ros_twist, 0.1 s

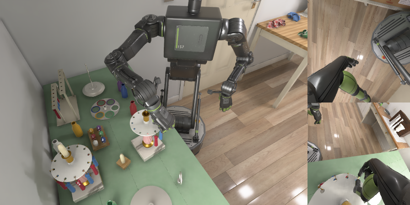R 554 -103 970, -5 -22 -97, 20 95 -22, 4, tips 18 33 107, 18 58 108, 6 45 63, -10 42 56, -22 41 51. L 85 268 698, -78 7 -62, -62 -19 76, 96, tips 15 12 123, 21 -106 124, 4 -106 125, -13 -107 122, -28 -104 102. Base. Camera 1026 -65 1630, -68 -10 -73, -13 99 -1

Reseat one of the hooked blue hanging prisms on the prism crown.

right_twist: {linear: {x: 0.001, y: 0.000, z: -0.018}, angular: {x: 0.00, y: 0.00, z: 0.00}}
right_gripper: {position: 0.000}
right_thumb: {thumb_x: 0.000, thumb_y: 0.000, thumb_z: 0.000}
right_index: {index_x: 0.000, index_y: 0.000, index_z: 0.000}
right_middle: {middle_x: 0.000, middle_y: 0.000, middle_z: 0.000}
right_ring: {ring_x: 0.000, ring_y: 0.000, ring_z: 0.000}
right_little: {little_x: 0.000, little_y: 0.000, little_z: 0.000}
left_twist: {linear: {x: 0.000, y: 0.000, z: 0.000}, angular: {x: 0.00, y: 0.00, z: 0.00}}
left_gripper: {position: 0.096}
left_thumb: {thumb_x: 0.000, thumb_y: 0.000, thumb_z: 0.000}
left_index: {index_x: 0.000, index_y: 0.000, index_z: 0.000}
left_middle: {middle_x: 0.000, middle_y: 0.000, middle_z: 0.000}
left_ring: {ring_x: 0.000, ring_y: 0.000, ring_z: 0.000}
left_little: {little_x: 0.000, little_y: 0.000, little_z: 0.000}
cmd_vel: {linear: {x: 0.000, y: 0.000}, angular: {z: 0.00}}
